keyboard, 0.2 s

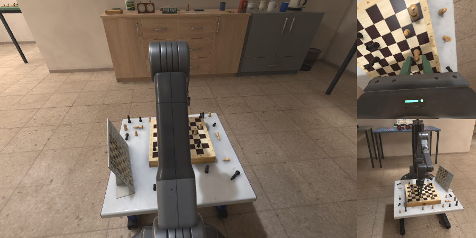R 14 565 755, 0 100 0, 17 0 99, 27. Base. Camera 1075, 0 61 79, 100 0 0

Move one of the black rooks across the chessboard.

> a4 r39 s9 q1
